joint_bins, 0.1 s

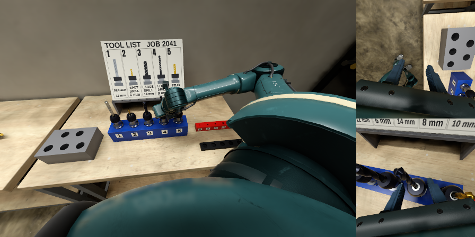R joints 76 66 -90 132 -141 77 82, 454 -262 946, 61 -10 -79, -17 -99 0, 52. L joints 86 48 -69 92 -92 108 -97, 493 266 1052, 0 0 -100, 64 -77 0, 50. Torso joints 404. Base. Head -40 46. Camera 91 -52 1333, 53 -45 -72, -64 -76 0

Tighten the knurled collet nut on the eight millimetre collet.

127 128 127 127 126 127 128 120 128 128 128 128 128 128 128 116 128 128 128 128 128 128
